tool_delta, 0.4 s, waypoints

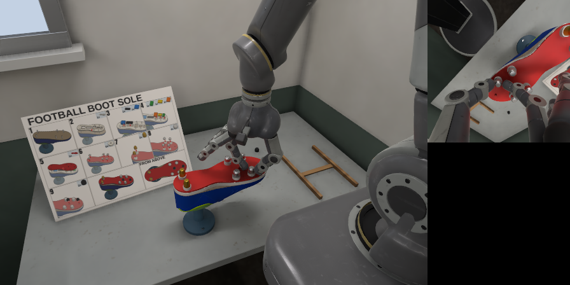R 84 462 540, 1 100 1, -90 0 44, 15, tips 0 -21 176, 30 120 161, 0 18 178, -30 120 161. Base. Camera 656, -1 59 81, 100 2 0

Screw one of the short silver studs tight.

R500499500499500406501t500500500i500500500m500500500r500500500 B500500500
